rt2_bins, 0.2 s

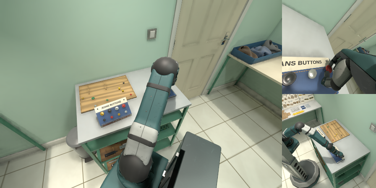R 158 -651 37, 0 0 -100, 12 -99 0, 10, tips 18 29 106, 18 64 108, 7 43 68. Base. Head -60 46. Camera -20 102 748, 35 -60 -72, -87 -50 0

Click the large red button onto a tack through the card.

0 126 127 124 128 128 128 234 128 128 128 128 128 128 128 128 128 128 128 128 128 128
